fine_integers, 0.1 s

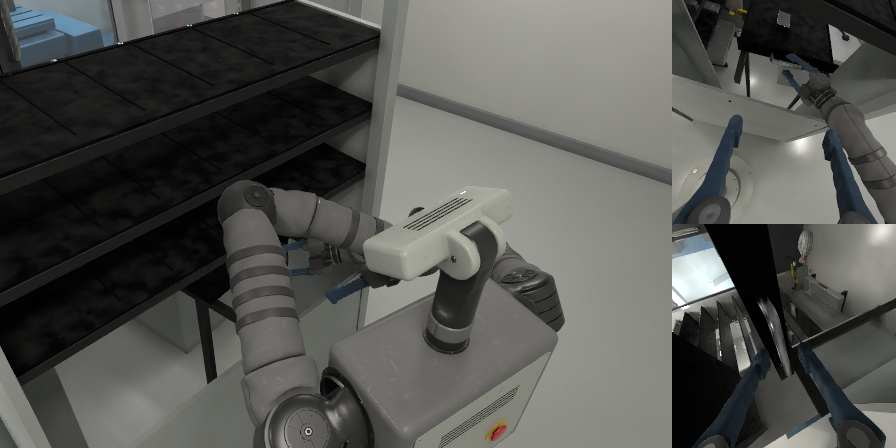R 659 -51 911, 54 79 -29, -31 -13 -94, 45. L 388 -113 1059, 65 9 -75, 31 -94 16, 124. Camera -303 462 1925, 62 -47 -62, -56 -82 6
65883,-5060,91089,-17291,7170,-2835,4471,38838,-11279,105851,28529,5432,10866,12400

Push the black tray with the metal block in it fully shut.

65659,-5347,91193,-17297,7164,-2837,4471,38832,-11281,105851,28529,5428,10866,12400
